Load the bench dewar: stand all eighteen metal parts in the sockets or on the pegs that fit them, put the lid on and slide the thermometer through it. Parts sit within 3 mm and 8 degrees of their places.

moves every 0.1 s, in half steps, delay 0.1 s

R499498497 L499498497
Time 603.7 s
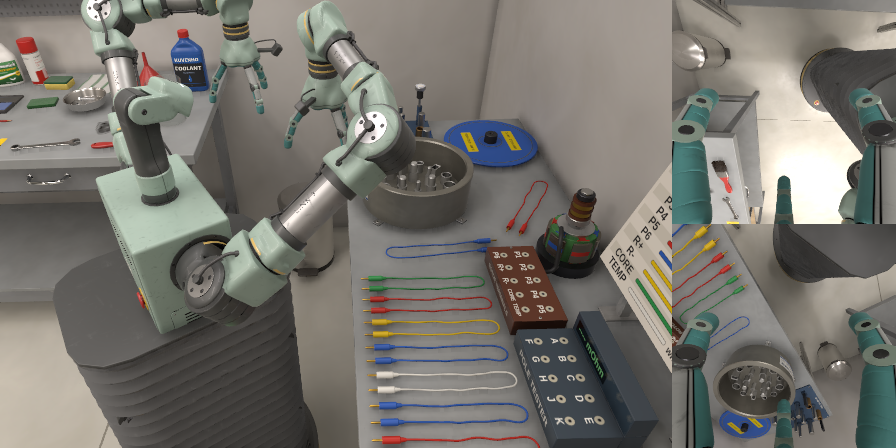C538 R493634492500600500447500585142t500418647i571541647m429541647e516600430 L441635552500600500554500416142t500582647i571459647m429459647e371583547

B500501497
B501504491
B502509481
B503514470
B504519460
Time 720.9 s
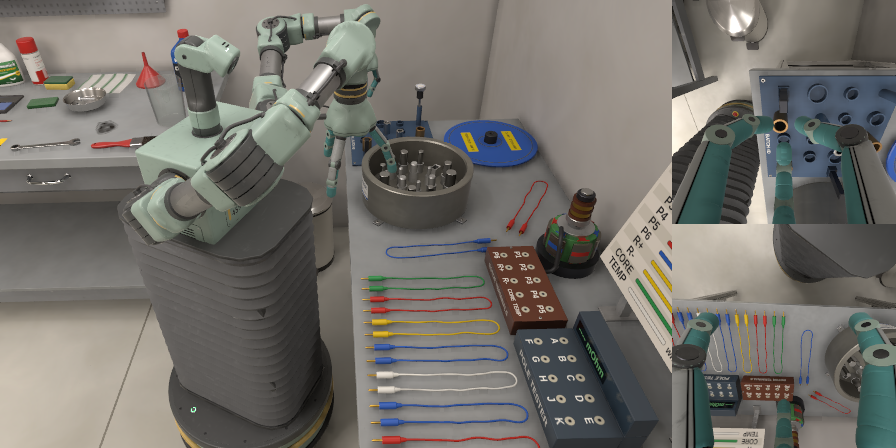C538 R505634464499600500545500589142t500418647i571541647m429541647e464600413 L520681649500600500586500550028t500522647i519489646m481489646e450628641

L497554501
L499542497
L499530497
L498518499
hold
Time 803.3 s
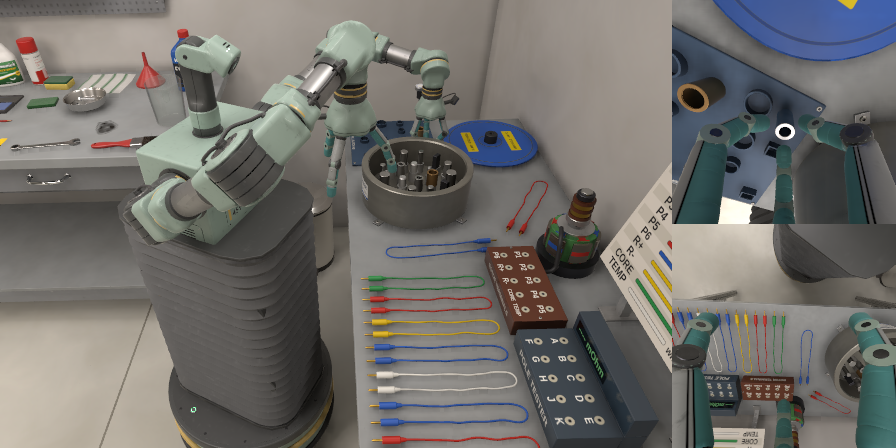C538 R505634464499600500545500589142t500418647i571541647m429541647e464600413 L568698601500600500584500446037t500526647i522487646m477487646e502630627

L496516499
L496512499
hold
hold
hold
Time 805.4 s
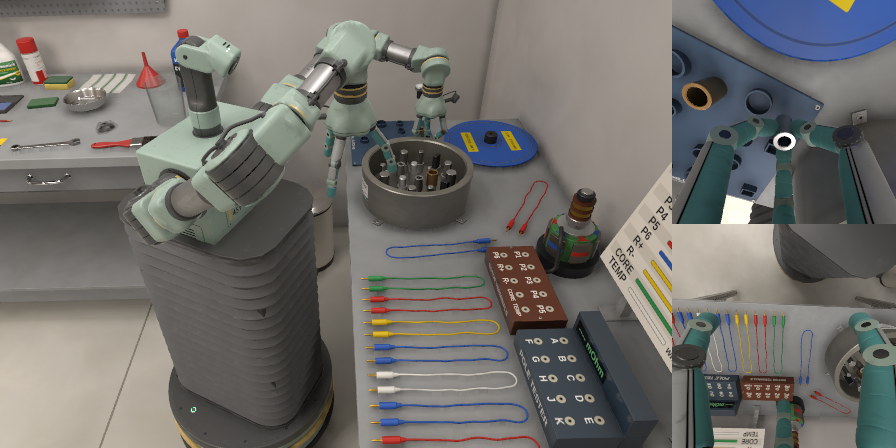C538 R505634464499600500545500589142t500418647i571541647m429541647e464600413 L568695601500600500584500446017t500517645i514492644m486492645e502629627

L495390490
L491388471500498500500i482509490
L489396449
L484420422500496500500
L481448401500496500500
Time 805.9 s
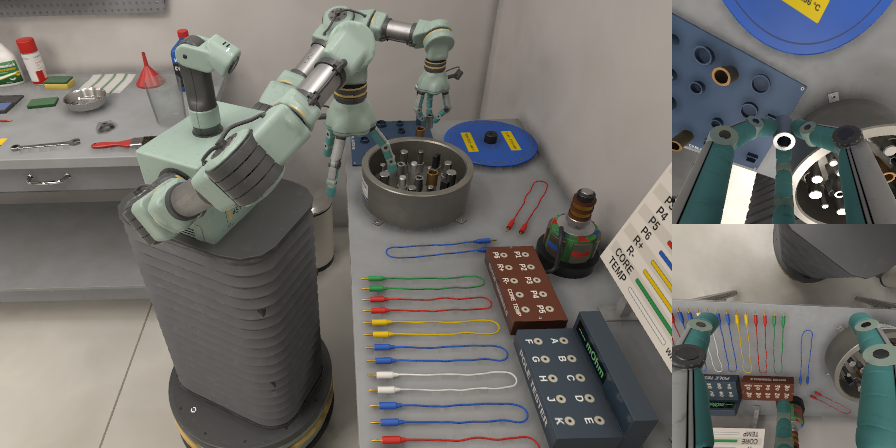C538 R505634464499600500545500589142t500418647i571541647m429541647e464600412 L567675596500600500585500447017t500516645i514492645m486491645e501616622

L479472388500496500500e527474461
L480488382500496500500
L480496380500496500500
L482498380500496500500
L483500385498496499500
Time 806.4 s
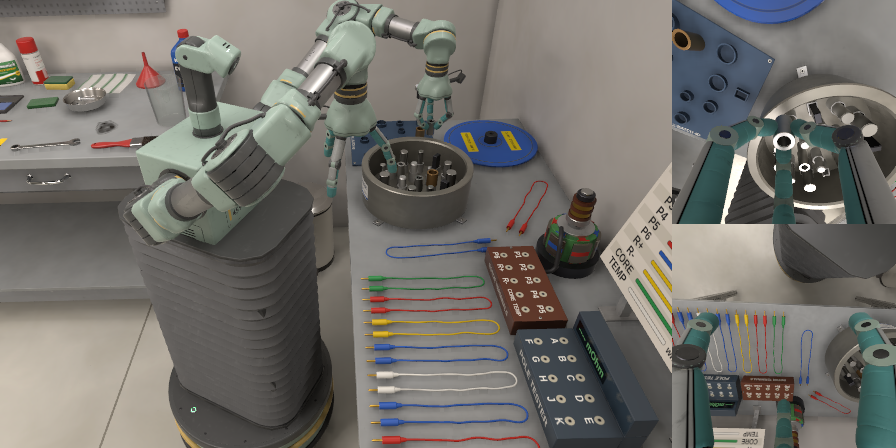C538 R505634464499600500545500589142t500418647i571541647m429541647e464600413 L564670574500600501586500450017t500516645i514492645m486491645e505609614

L484500392i483508490m519512486
L487510408
L489522426
L492534448
L493538468
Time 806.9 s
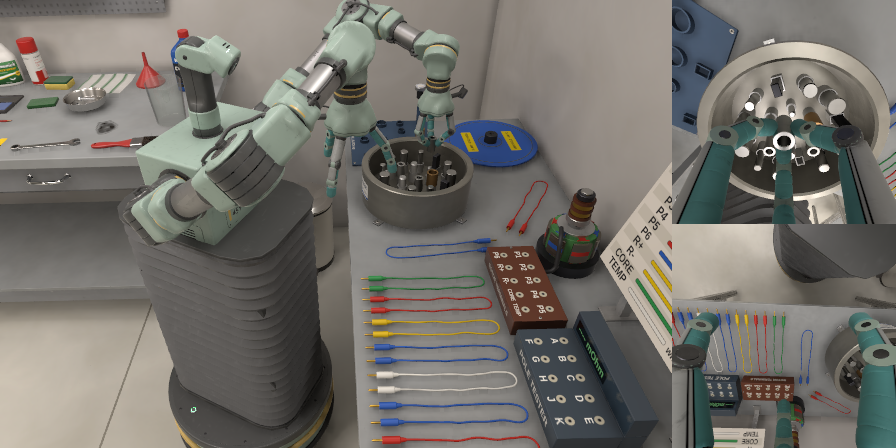C538 R505634464499600500545500589142t500418647i571541647m429541647e464600413 L562672556500600501587500451017t500516645i515492645m486492644e511605605

L495536483
L496528494
L496518499
hold
hold
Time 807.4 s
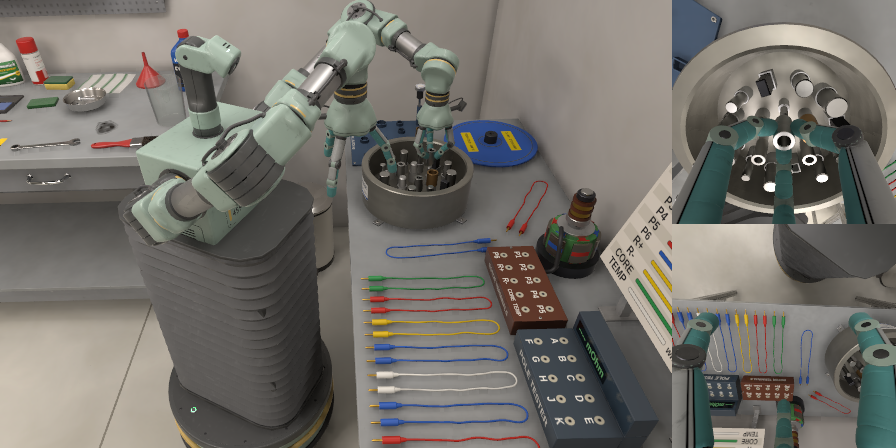C538 R505634464499600500545500589142t500418647i571541647m429541647e464600413 L562679552500600500587500451017t500516645i515492645m486492644e514607603

L498498499t500485491i483507491m519512487
hold
hold
hold
L496498499
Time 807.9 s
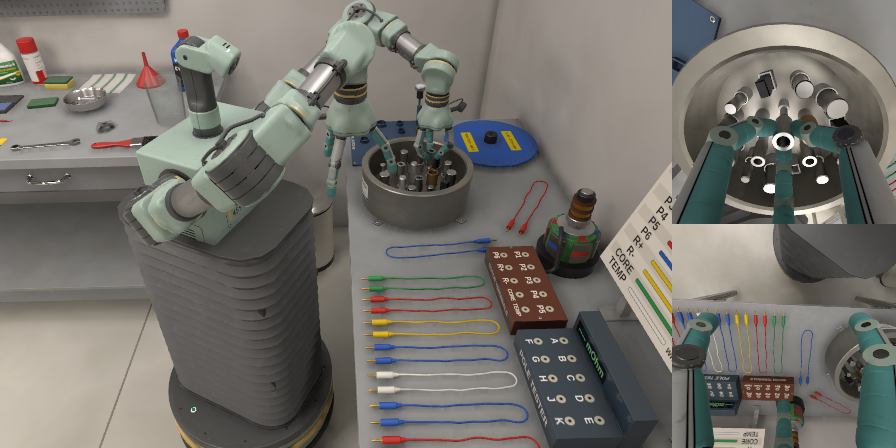C538 R505634464499600500545500589142t500418647i571541647m429541647e464600413 L562680552500600500587500451017t500516644i514491645m486491644e515608603

L496502499503500499500
L496504499
L496506500503500497500
L496504500e506510500
L496504500
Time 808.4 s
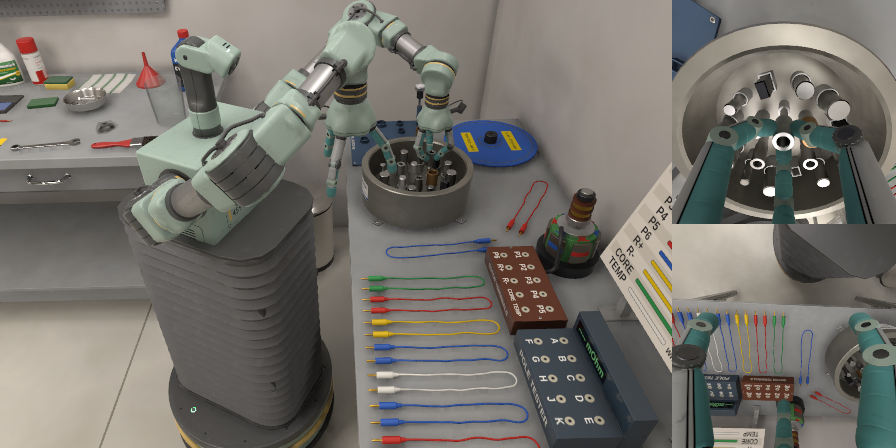C538 R505634464499600500545500589142t500418647i571541647m429541647e464600413 L562681552501600501587500451017t500516644i514491645m486491644e515608603

L496504499
L496506499
L499508497
L498510499
L498512499
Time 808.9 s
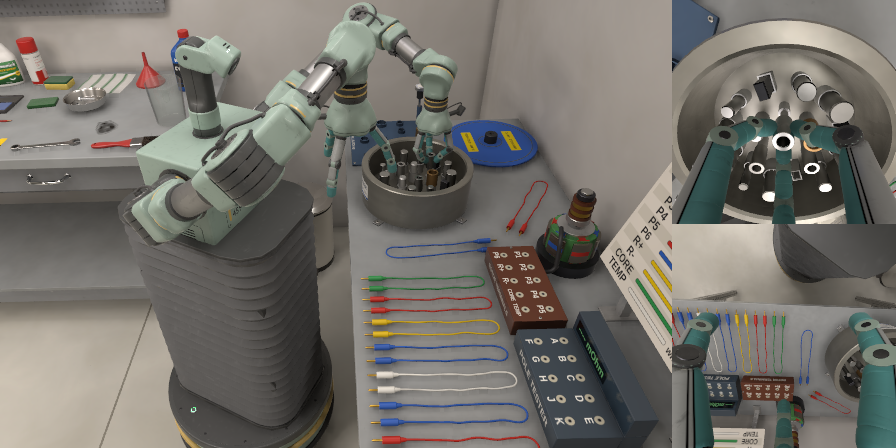C538 R505634464499600500545500589142t500418647i571541647m429541647e464600413 L562683552502600502587499451017t500516644i514491645m486491644e516609604

L496514500
L496516499
L496518499t500486492m520513486
L496516499
L498514499
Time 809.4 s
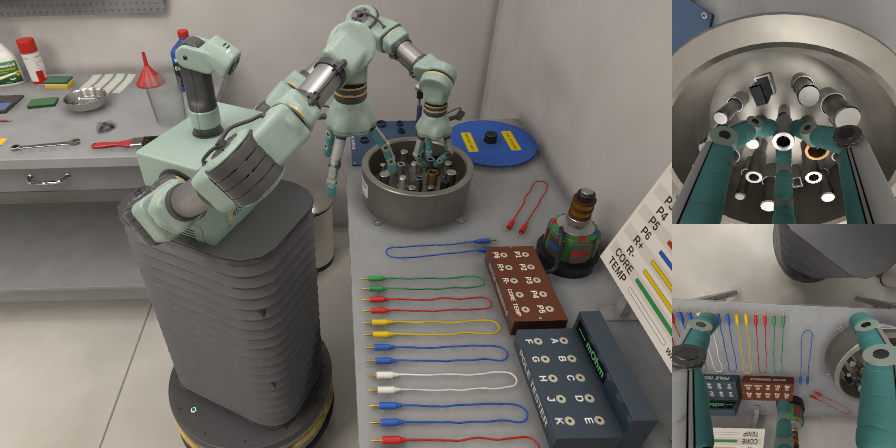C538 R505634464499600500545500589142t500418647i571541647m429541647e464600413 L562687552502600502587499451017t500516644i514491645m486492644e517611604

L498510499
L498508499
hold
Li484507492
L497498501
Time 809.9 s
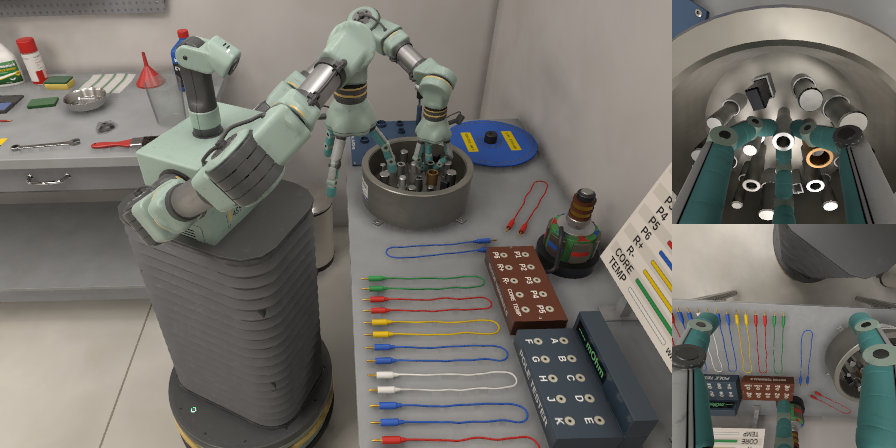C538 R505634464499600500545500589142t500418647i571541647m429541647e464600413 L562689552502600502587499451017t500516644i514491645m486492644e517612604

hold
hold
hold
Lt500489495i487506494m516510490
Lt500496498i496502498m506503497
Lt500501500i501500500m499500500
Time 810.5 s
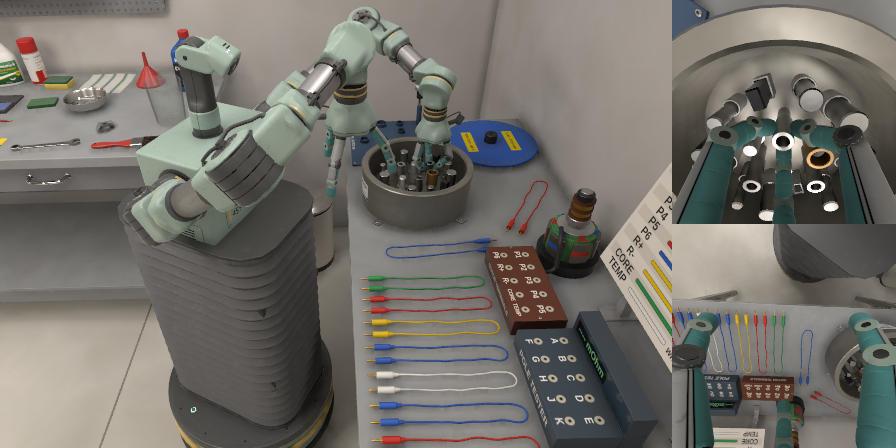C538 R505634464499600500545500589142t500418647i571541647m429541647e464600413 L562689552502600501587499451018t500516644i515491645m486491644e517612604

Lt500502500i501499500m499500500
hold
hold
L496498499
hold
